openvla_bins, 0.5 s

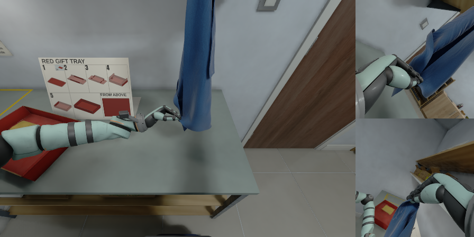R 40 -289 153, -63 66 40, -78 -57 -27, 0, tips 8 40 104, 18 38 104, 1 43 108. L 2 -4 449, 91 22 -36, -41 67 -62, 0, tips 11 -40 103, 18 -37 104, 2 -38 105. Base. Head 0 36. Camera 1313, 0 -68 -73

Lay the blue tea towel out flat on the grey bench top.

128 128 128 128 128 128 0 128 128 128 128 128 128 128 128 128 101 118 117 128 128 128 0 128 128 128 128 128 128 128 128 128 128 128 128 128 128
